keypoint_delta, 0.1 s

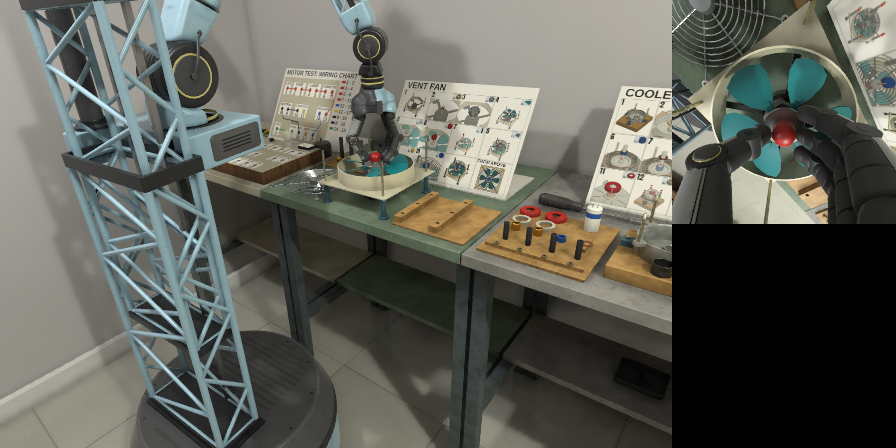R 76 393 1200, -1 100 0, 98 1 19, 30, tips 0 -28 175, 30 25 178, 0 25 178, -30 25 178. Camera 1322, -4 45 89, 100 8 0

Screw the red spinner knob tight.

R500500500517500503482500496t500511500i500489500m500501500r500489500
